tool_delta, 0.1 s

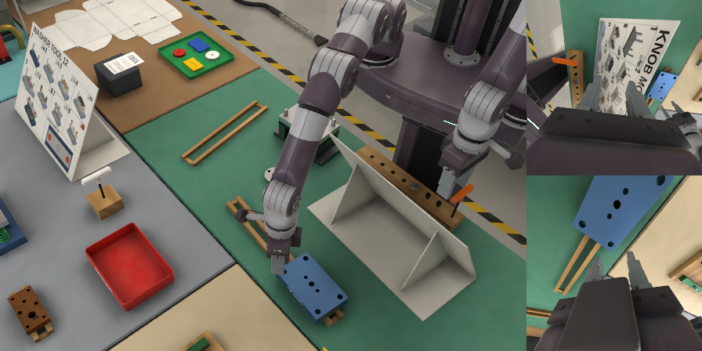R 40 1026 671, 0 100 0, -12 0 -99, 44. L 399 822 723, 0 100 0, -78 0 -62, 44. Base. Camera 1974, 0 74 67, 100 0 0

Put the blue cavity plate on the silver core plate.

R500502501500500500500 L502502501500500500500 B500500500
